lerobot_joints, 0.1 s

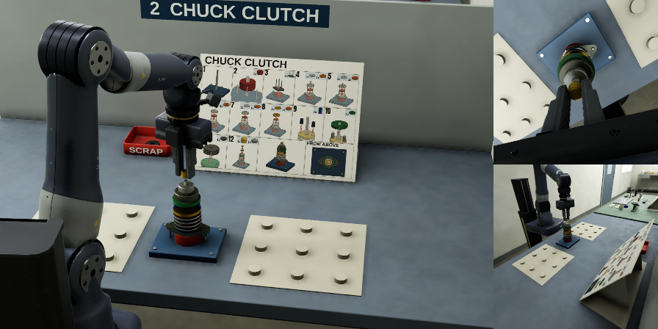R joints 25 18 91 0 71 0, 418 -163 185, 0 1 -100, -42 -91 0, 17. Torso joints 491. Base. Camera -1091 -384 1012, 88 5 -47, 6 -100 0
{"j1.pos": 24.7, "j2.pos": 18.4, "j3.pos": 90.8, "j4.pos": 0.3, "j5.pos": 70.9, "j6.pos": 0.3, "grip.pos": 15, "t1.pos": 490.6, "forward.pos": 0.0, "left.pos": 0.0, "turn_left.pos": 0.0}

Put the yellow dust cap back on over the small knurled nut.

{"j1.pos": 24.7, "j2.pos": 18.8, "j3.pos": 91.5, "j4.pos": 0.2, "j5.pos": 69.6, "j6.pos": 0.3, "grip.pos": 6, "t1.pos": 490.6, "forward.pos": 0.0, "left.pos": -0.1, "turn_left.pos": 0.0}
